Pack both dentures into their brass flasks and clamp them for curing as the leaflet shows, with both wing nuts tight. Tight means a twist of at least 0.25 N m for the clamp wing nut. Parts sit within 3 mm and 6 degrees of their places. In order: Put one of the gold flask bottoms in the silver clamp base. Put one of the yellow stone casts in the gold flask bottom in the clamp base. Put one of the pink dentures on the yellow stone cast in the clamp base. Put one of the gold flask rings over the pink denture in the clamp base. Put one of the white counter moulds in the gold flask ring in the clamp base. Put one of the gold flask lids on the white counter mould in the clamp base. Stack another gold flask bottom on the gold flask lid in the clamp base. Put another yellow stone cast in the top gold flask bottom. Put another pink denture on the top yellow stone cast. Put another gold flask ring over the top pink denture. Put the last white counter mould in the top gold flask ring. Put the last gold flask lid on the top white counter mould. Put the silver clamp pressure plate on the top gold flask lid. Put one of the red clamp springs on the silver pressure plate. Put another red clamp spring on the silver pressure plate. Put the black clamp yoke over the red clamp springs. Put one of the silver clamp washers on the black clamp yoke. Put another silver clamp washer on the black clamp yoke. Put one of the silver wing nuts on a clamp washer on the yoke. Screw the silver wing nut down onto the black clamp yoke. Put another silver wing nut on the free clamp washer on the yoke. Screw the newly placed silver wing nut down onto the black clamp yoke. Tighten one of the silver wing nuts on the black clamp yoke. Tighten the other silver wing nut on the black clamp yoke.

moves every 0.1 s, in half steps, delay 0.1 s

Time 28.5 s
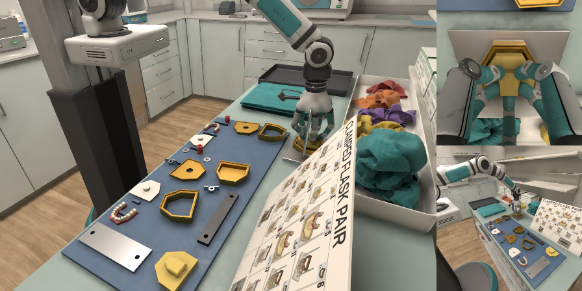C533 R571605426507600497599494514029t500477646i522494646m512516646r485519646l480494646e487484456

R492502501
R496498501503500506500
R500500498506500511500
R502504498506500511500i482502490m487487490r511486491l514510491
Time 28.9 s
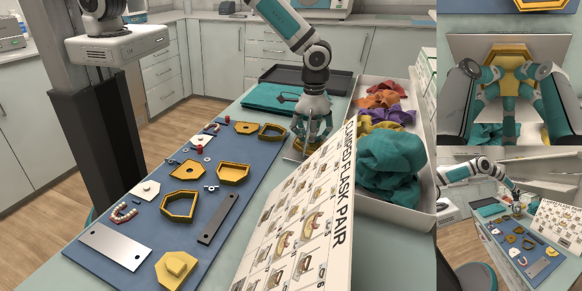C533 R570607427505600498599495514029t500477646i522494646m512516646r485520646l480494646e488485456

R500504498506500509500
R500506498
R500510498
R498510498
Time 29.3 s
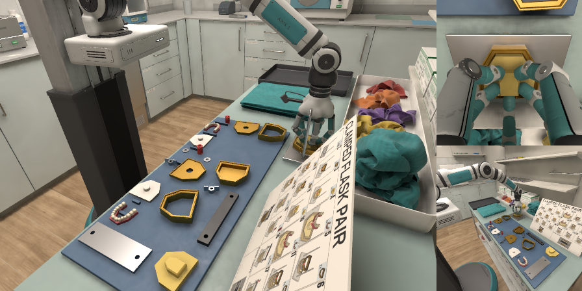C533 R571608426499600502599501514029t500477646i522494646m512516646r485520646l480494646e489492455

R498504498
hold
R498500500
hold
